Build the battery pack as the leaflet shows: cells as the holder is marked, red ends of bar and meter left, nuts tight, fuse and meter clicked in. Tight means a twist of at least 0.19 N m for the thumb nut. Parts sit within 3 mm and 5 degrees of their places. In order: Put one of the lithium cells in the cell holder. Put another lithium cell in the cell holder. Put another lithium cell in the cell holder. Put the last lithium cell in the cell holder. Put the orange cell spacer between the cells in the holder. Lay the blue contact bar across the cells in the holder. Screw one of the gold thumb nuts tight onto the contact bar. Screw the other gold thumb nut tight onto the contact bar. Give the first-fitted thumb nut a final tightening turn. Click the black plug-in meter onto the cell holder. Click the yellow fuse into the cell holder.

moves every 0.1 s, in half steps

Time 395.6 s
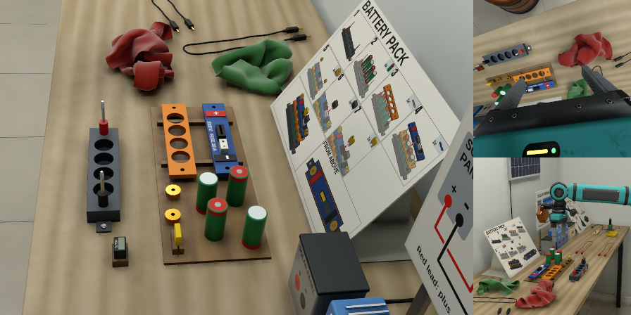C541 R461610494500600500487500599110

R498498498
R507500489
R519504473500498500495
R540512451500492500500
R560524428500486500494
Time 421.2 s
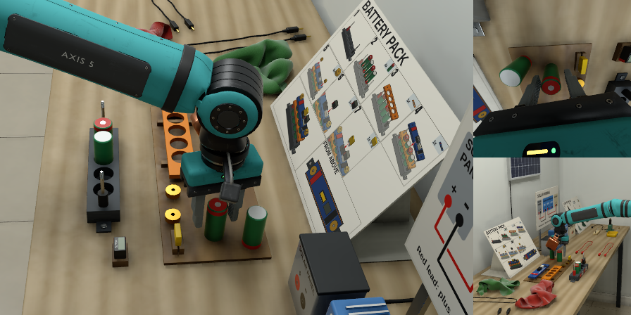C541 R510667408500600500406500467038

R498498502500500500463
hold
hold
R498498500
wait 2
R496478500
R490458503
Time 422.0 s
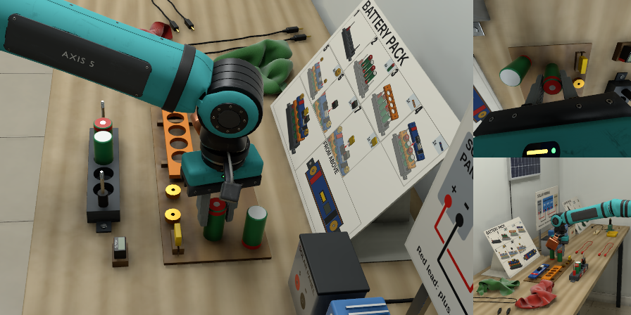C541 R510666408500600500406500466031

R464438517500504498500
R433428532500506498500
R401432551500510500500
R381442561500512500500
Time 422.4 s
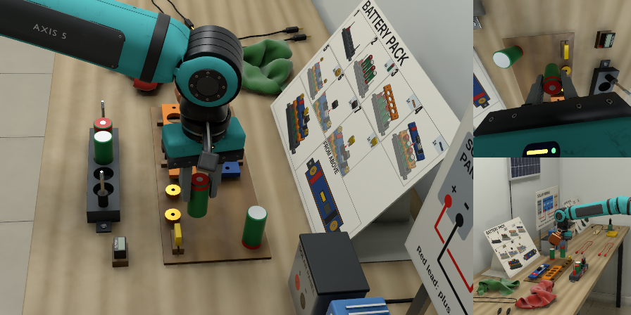C541 R500656413500600500405500470031

R371458566500512500500
R365470565500514500500
R365484567500514502500
R367496565500514502500
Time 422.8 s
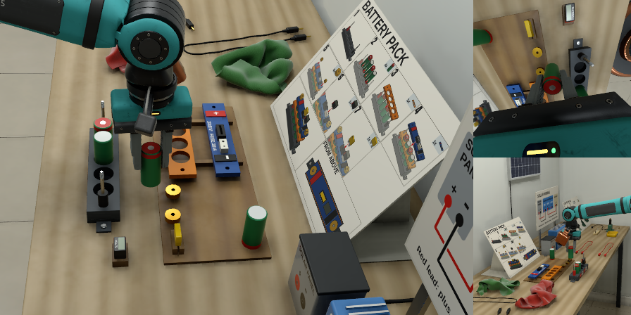C541 R481652423501600500403500477031

R373516564500512502500
R384532559502512500500
R411542545
R439544530502506500500
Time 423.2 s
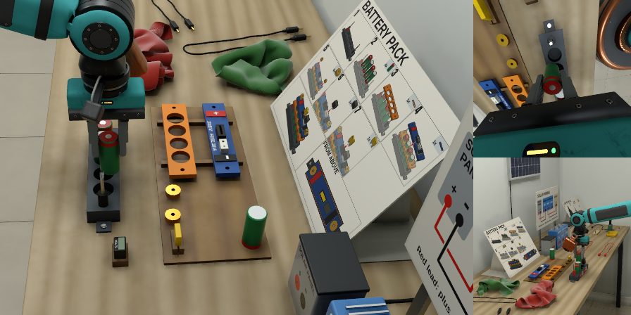C541 R464657431501600500402501482031

R466532516
hold
hold
hold
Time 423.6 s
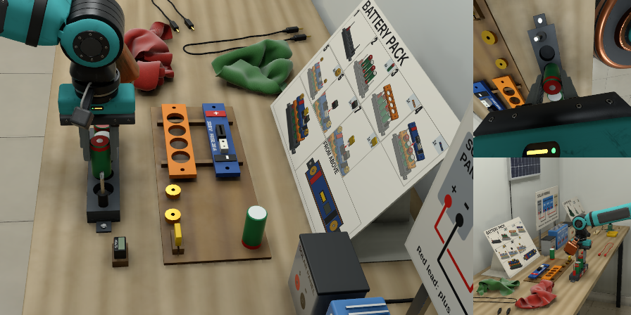C541 R461660433500600500401500483031

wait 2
R500498500
R504498501500502502500
R504502503
R504506503
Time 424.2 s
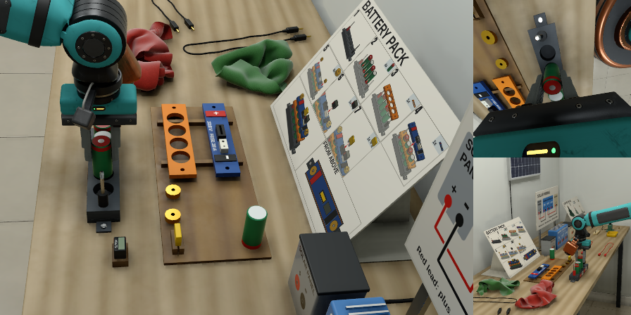C541 R462661433500600500401500484031

R500508504
R498510502
R498510500
R498512500
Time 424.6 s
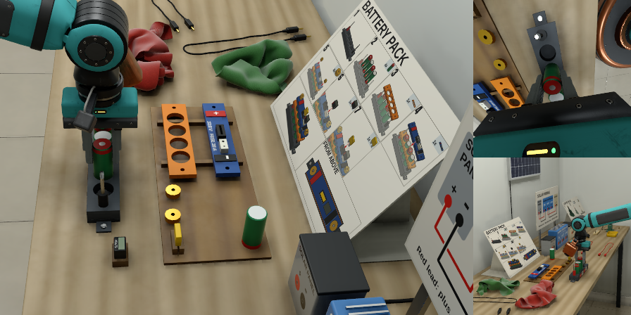C541 R462663433499600500401499484031

R500512500
R500514498
R500512498
R500512498
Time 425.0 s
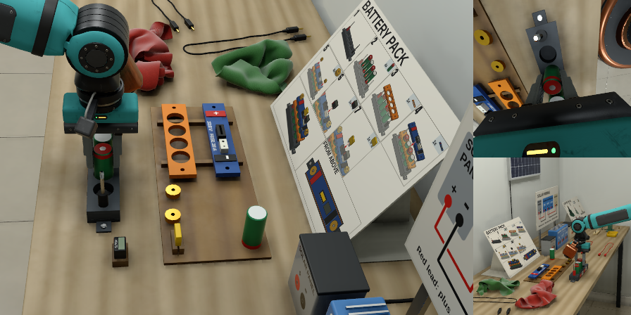C541 R462665433499600500401499484031

R498510498
hold
hold
hold
R498500500498500500515
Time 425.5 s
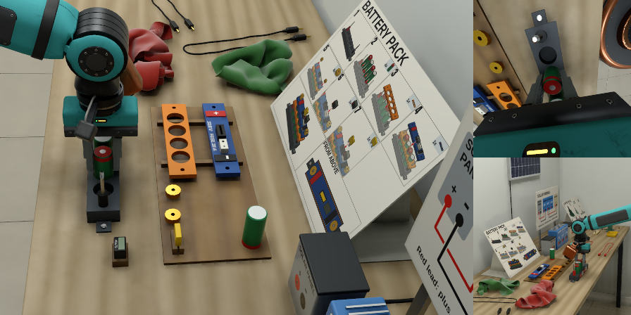C541 R462666433499600500401499484031

hold
hold
hold
hold
hold
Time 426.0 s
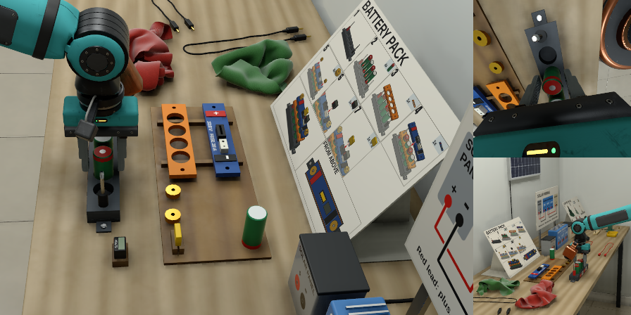C541 R462667433499600499401499484046

R498478500
R500454500
R509420495
R527398487
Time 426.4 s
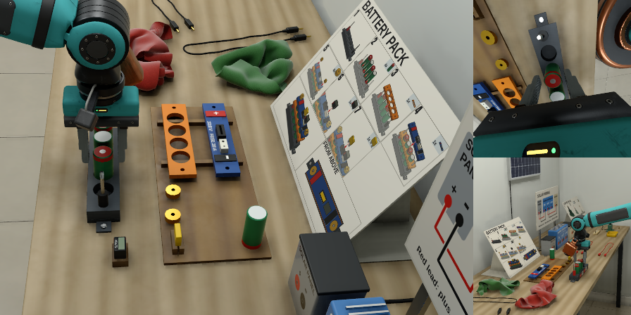C541 R463660433499600499401499484046

R555394471
R582402460
R604422449
R620442445
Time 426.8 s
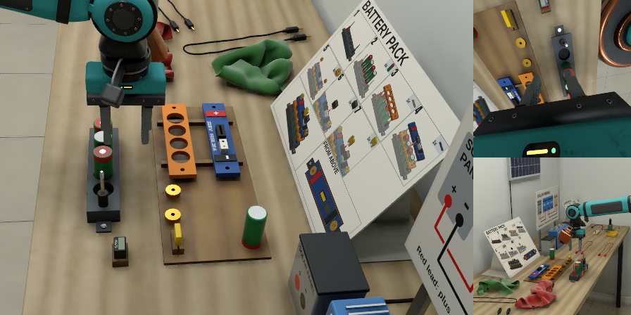C541 R475646427499600500401499484046

R630462446
R634478447500500500504
R638490445
R638502441500500498497
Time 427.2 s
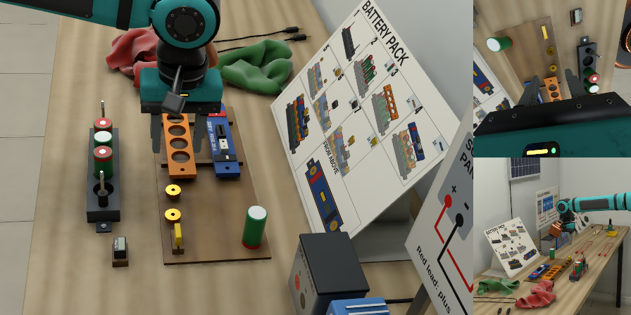C541 R495642419499600500401499484050

R635514439
R633526437
R628540442
R618552447
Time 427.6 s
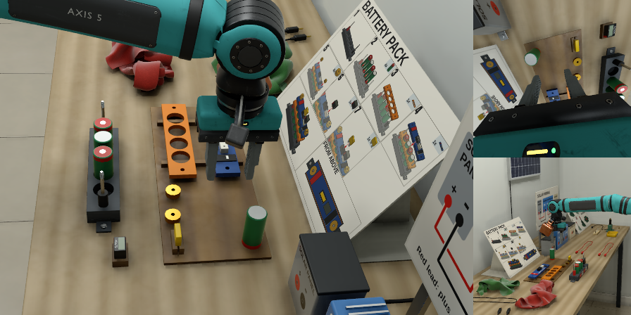C541 R516646410499600500401499484047

R590558461
R560558476
R529540488
R511522495
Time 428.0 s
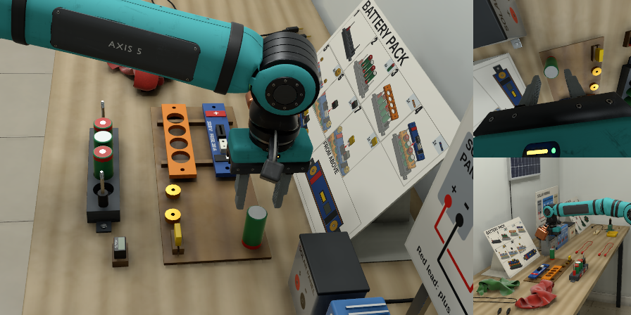C541 R525655406499600500401499484047

hold
hold
hold
hold
R498510502
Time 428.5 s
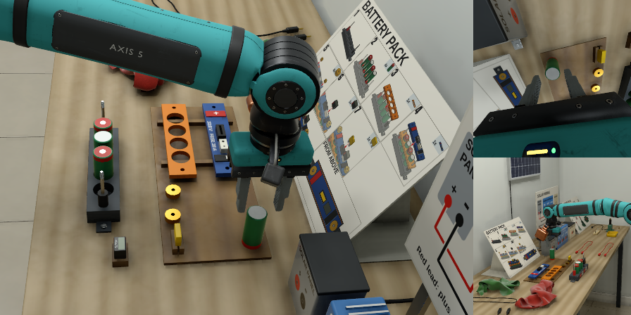C541 R526655406500600500401500484047

R499524504
R499540504
R499550504
R498552500
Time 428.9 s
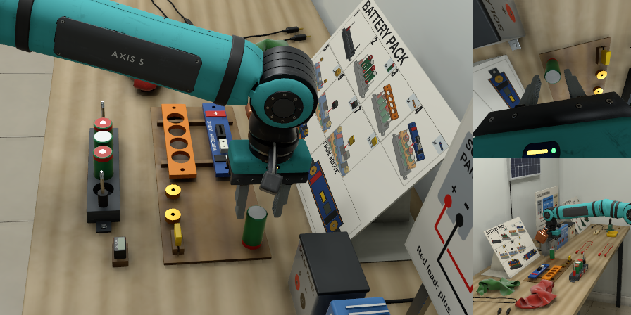C541 R526660406500600500401500484047

R496544500
R496530499
hold
hold
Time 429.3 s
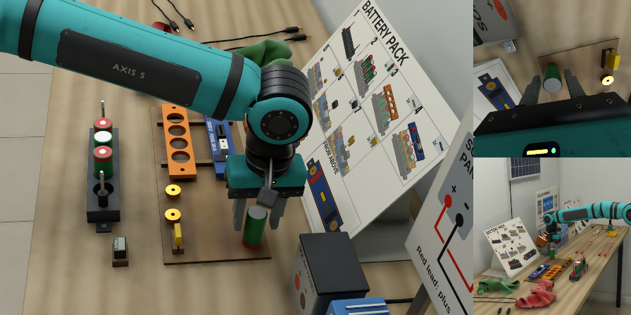C541 R526666406500600500401500484047

hold
R498498500500500498460
R498498500500500498460
R498498502500500498466
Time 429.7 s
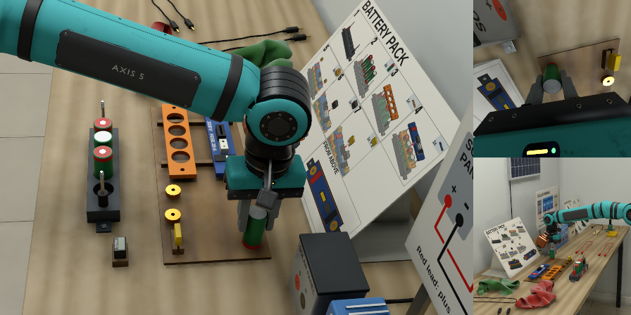C541 R526667406500600500401500484032

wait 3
R498498500
R498494500
R494478501
R486458502
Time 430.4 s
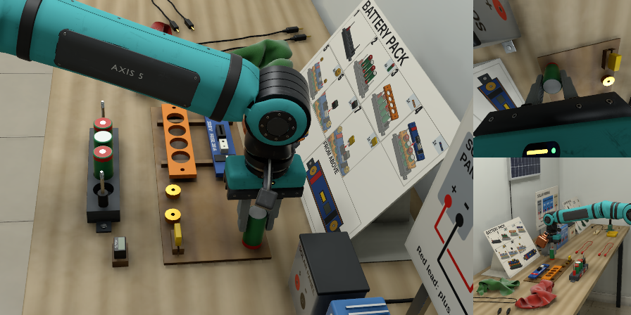C541 R526666406500600500401500484031

R461432511
R430414523
R397412531
R373420536
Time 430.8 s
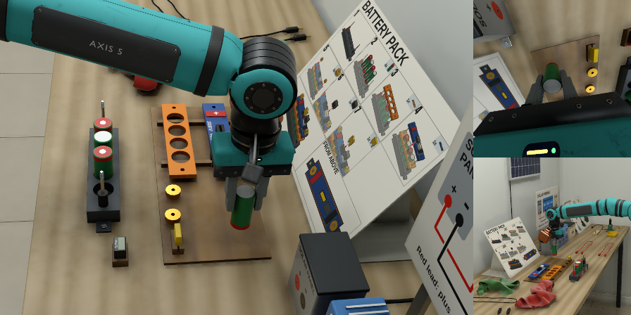C541 R520658408501600500401501484031

R358436538
R350450539
R348466541
R350478539500500502500
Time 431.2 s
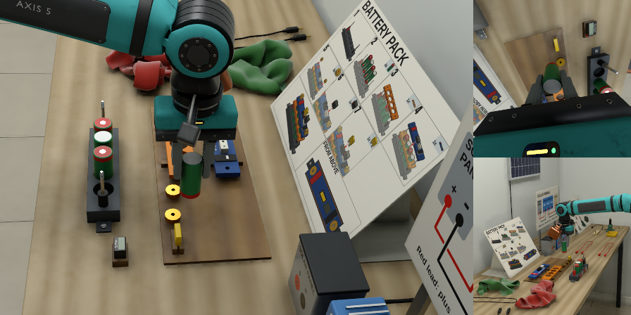C541 R496648414501600500401501484031

R354490540
R358504542
R368528543
R384550537
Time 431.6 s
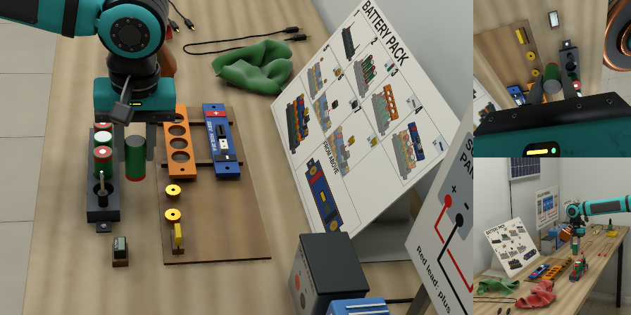C541 R475648420501600499401500484031

R415564529
R446564519
R473546509
hold
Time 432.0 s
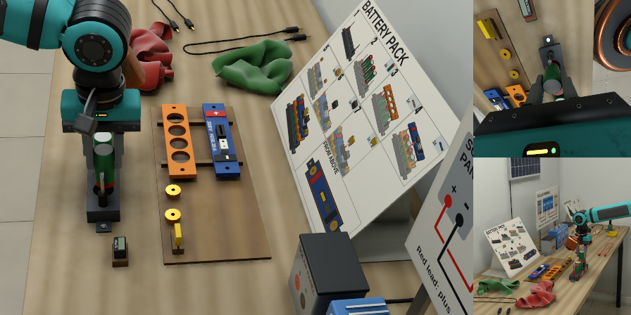C541 R464657424500600499401500484031

hold
R496500500
hold
R498498500
hold
R498502502
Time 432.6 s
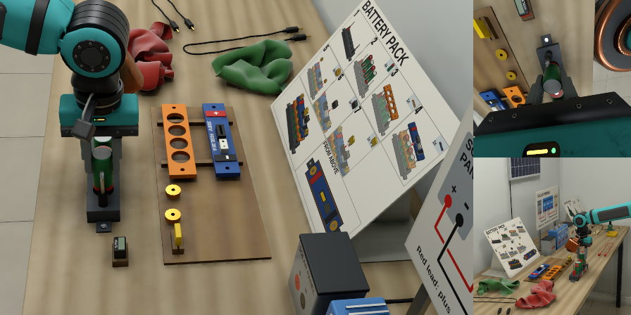C541 R464659424500600500401500484031

R496506502502500500500
R496512502
R496514502
R496514500502500500500
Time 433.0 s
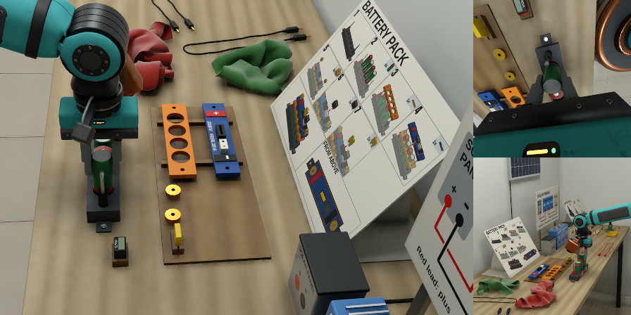C541 R464661424500600500401500484031

R498514500
R498514500
R498518502
R498516502
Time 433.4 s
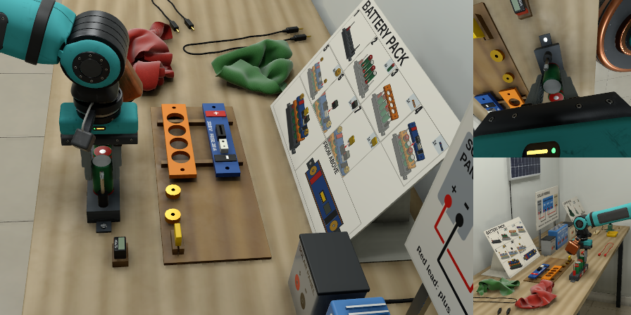C541 R464663424500600501401500484031

R498514502
R498514502
R497512504
R497512504
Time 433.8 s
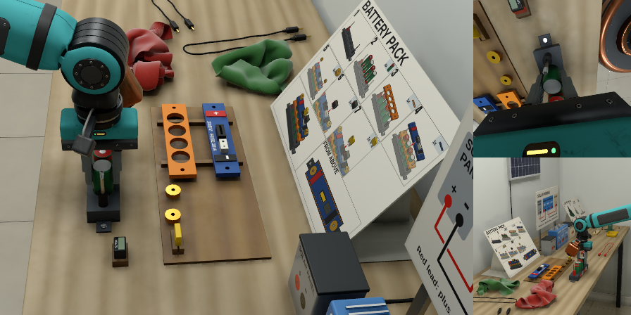C541 R464666424500600500401500484031

R497512504
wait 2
R498498502500500500500
hold
R498498502502500500500
hold
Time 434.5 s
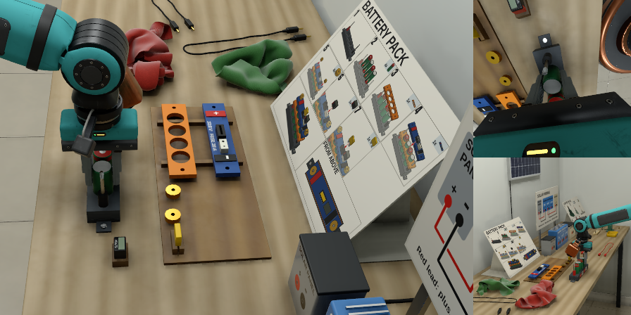C541 R464666424500600500401500484031

hold
hold
R498496500500500500500
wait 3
R498498500500500500515
hold
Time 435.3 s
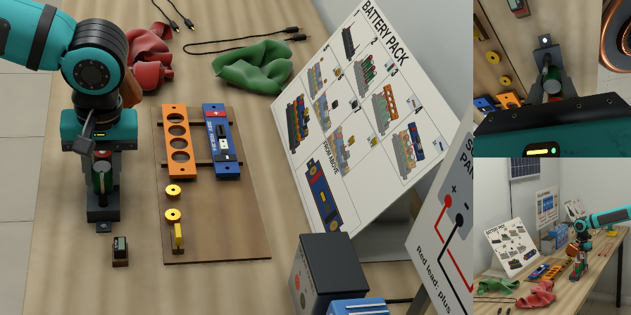C541 R464666424500600500401500484038

hold
hold
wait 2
R498478500502500500500
R499454504502500500504
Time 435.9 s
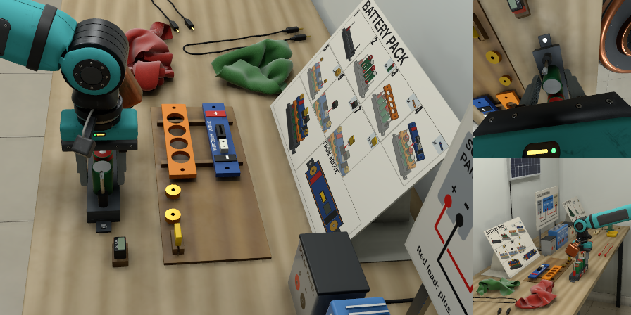C541 R463666424500600500401500484046

R508420513
R520400530
R541408555
R560432579500500500505
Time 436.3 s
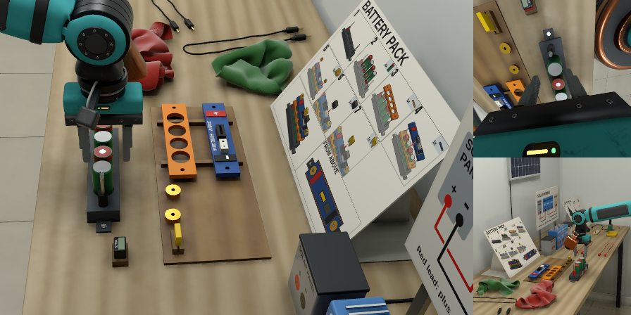C541 R466653428500600501401501484050

R579468597
R590498608500500502504
R592528609
R587550604500500500503
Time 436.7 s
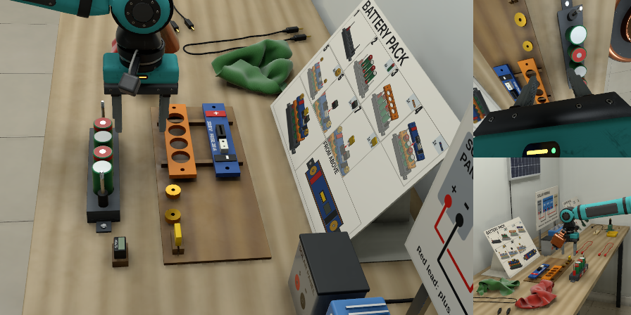C541 R479651443500600500401500484059

R578568595
R567576582
R550574562
R533564542
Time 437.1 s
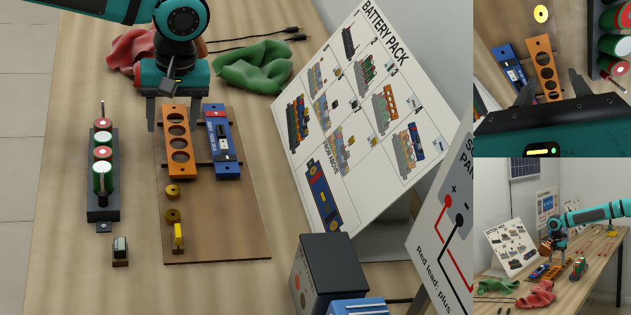C541 R490661456499600500401499484062

R517544524
hold
hold
hold
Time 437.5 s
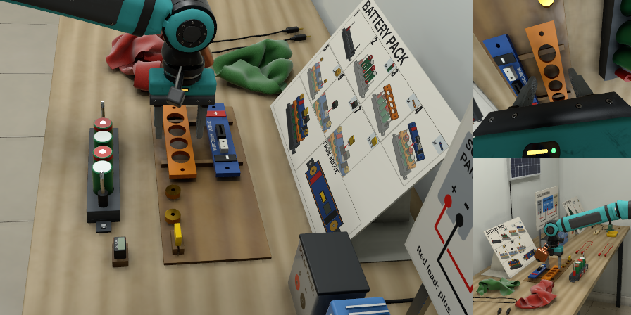C541 R492667459500600500401500484062

hold
hold
R498512498
R498528498
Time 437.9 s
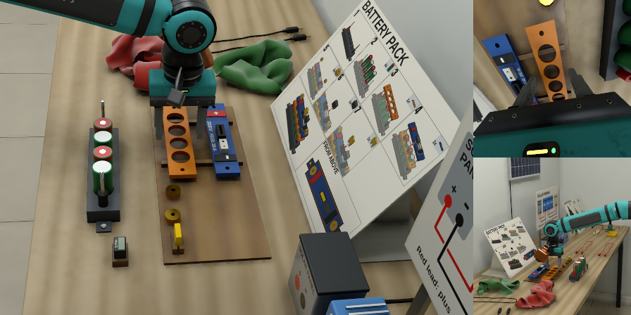C541 R492668459500600500401500484062

R500540498
R500540498
R500528498
R498516498
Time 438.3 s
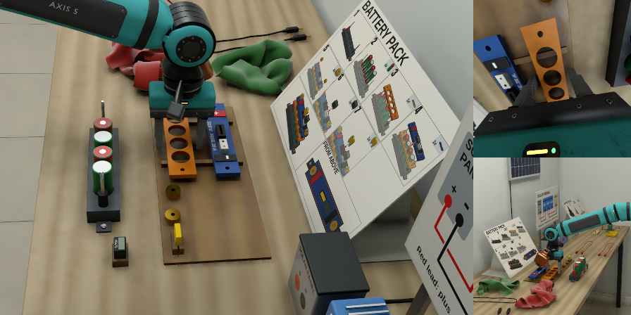C541 R492674459500600500401500484062

hold
hold
R500498500
R500498500502500500460
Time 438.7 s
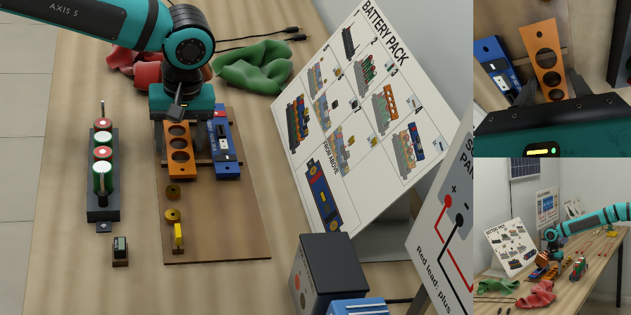C541 R492675459500600500401500484062

R500498500502500500460
R498496498500500500460
R498496498500500500490
R498496498500500500490
R498498500500500500490
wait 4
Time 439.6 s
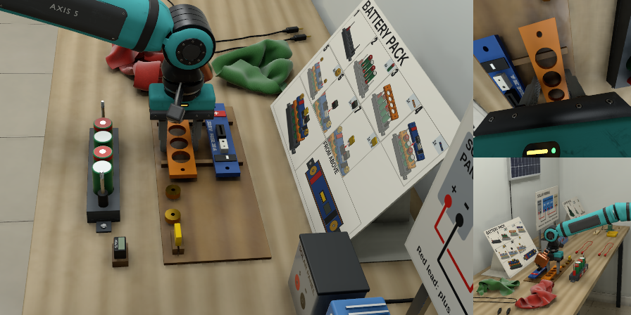C541 R492675459500600501401500484047

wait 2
R496478497
R491460493
R477434481
R459418465
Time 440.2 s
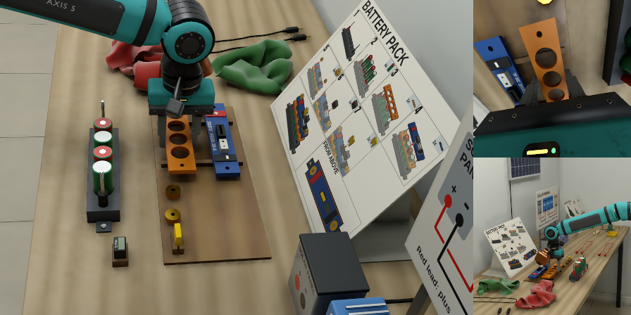C541 R491670458500600500401500484047

R441410445
R425408431
R410412421
R395420418
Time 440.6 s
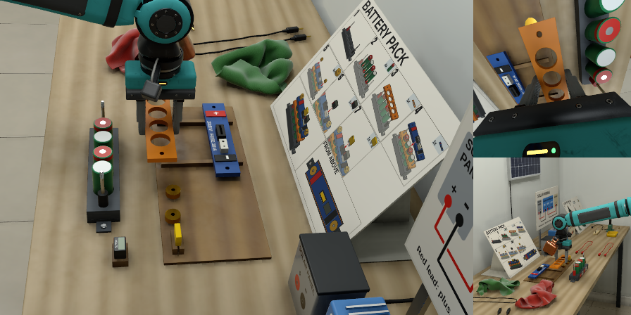C541 R482657449500600501401500484047

R389438419
R392458423
R413486436
R440508451
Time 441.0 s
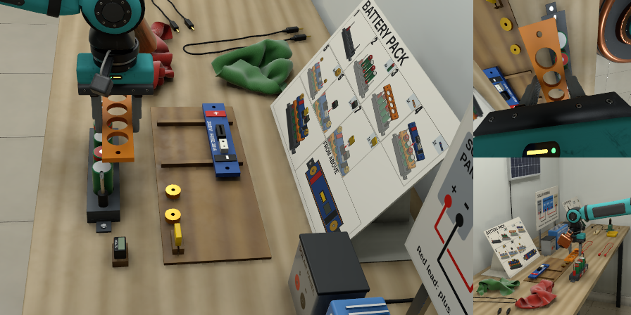C541 R466650437500600501401500484047

R466514472
hold
hold
hold
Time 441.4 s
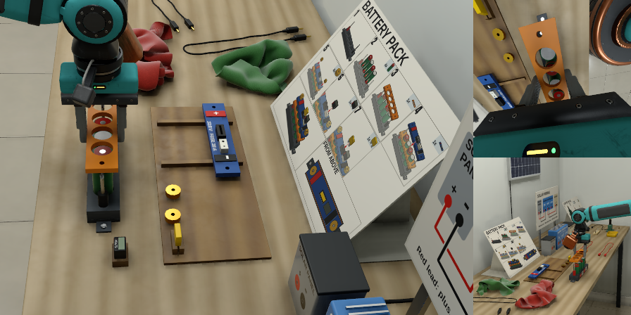C541 R462652434500600501401500484047

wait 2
R500500498
R500504498
R500508498
R500512500
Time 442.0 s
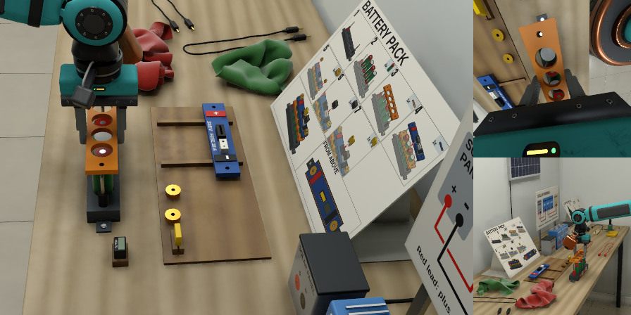C541 R462652434500600501401500484047

R498512500
R498514500
R498514500
R498514500
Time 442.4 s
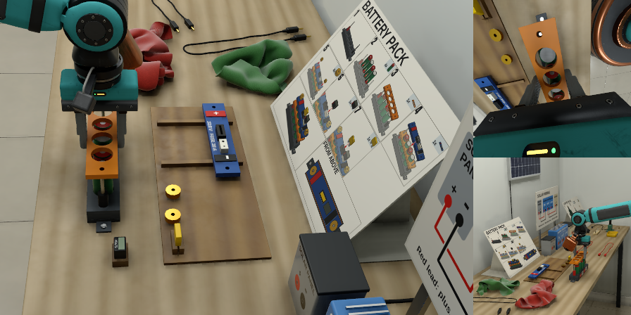C541 R462655434500600500401500484047

R498514500
R498512500
R498512500
R500512500
